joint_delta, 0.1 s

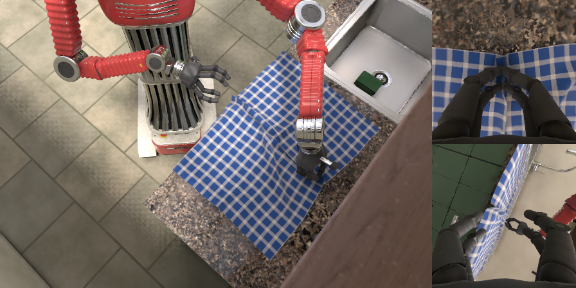R joints 33 13 -76 114 4 -38 11, 351 230 956, 39 87 -29, -19 39 90, 70, tips 18 -43 147, 18 43 146, -18 43 147, -18 -43 147. L joints 76 47 -78 59 -117 72 -35, 676 504 936, 28 24 -93, 64 -77 0, 0, tips 18 2 147, 18 -7 148, -18 -9 148, -18 6 147. Torso joints 490. Camera 950 166 1990, -35 3 -93, 8 100 0

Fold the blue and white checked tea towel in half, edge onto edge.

R409498544491434556537501t500500500m500499500r500500500 Lt500473483i500537474m500538475r500463475
